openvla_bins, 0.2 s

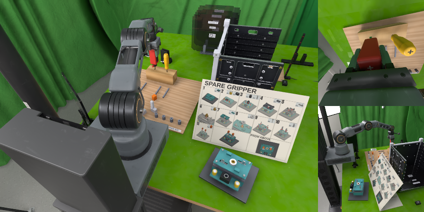R -33 -322 1238, 14 57 81, 90 26 -34, 42. Base. Camera 851, -7 -70 -71

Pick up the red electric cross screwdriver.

128 126 126 128 128 128 87 128 128 128
